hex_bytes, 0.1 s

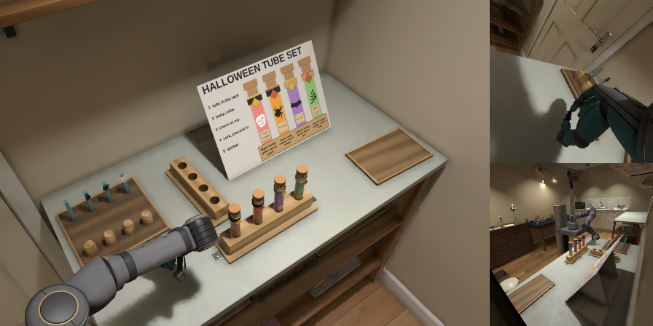R -211 915 495, -8 100 -2, -92 -7 38, 12, tips 14 21 91, 15 54 92, 6 37 58. Base. Camera 960, 0 74 67, 100 0 0

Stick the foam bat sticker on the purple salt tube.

7F58047C97E08618C6E29800800800800800800800800800800800800
